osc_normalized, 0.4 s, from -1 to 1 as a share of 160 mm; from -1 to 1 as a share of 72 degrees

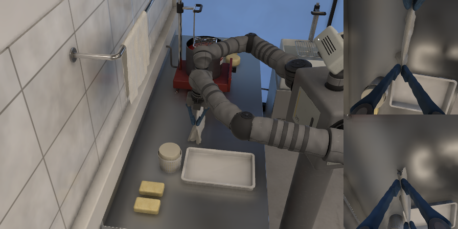R 429 -422 143, 0 0 -100, -95 31 0, 3. L 481 -253 142, 3 -13 -99, -95 30 -7, 3. Camera 731 1034 1168, -9 -80 -60, -99 12 -2

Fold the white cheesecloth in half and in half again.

[0.127, -0.039, 0.023, 0.000, 0.000, 0.000, 0.92, 0.130, -0.044, 0.024, -0.041, -0.049, 0.008, 1.00]
